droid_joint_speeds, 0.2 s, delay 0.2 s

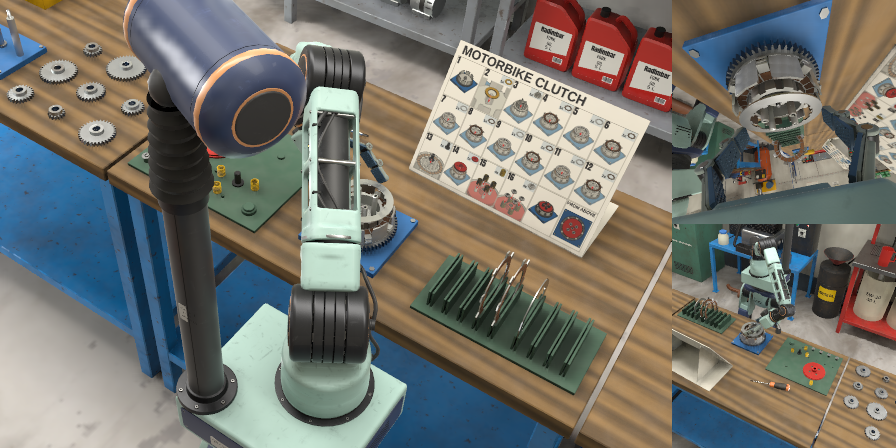R joints -34 55 14 78 -41 88 -29, 471 203 984, 0 -71 -71, 100 1 -1, 120. Torso joints 431. Base. Camera -551 -352 2113, 59 36 -72, 56 -83 5

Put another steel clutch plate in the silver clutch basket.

[0.00, 0.01, 0.00, 0.00, 0.00, 0.00, 0.00, 0.20, 0.000, 0.000, 0.000, 0.00]
